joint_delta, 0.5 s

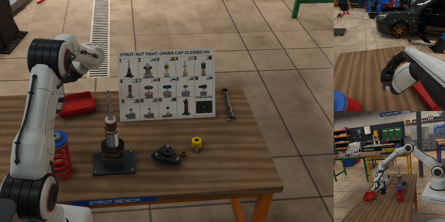R joints -2 43 82 23 84 -104, 609 190 857, -43 16 -89, 37 93 -1, 47, tips 22 31 176, 34 99 178, 9 100 178, -14 61 79, -31 60 72. Torso joints 465. Base. Camera -550 -407 1861, 77 9 -63, 13 -99 2

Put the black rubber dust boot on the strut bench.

R494602486563419452485t501517497i499492498m500492497r500500500l501499501 B500500500
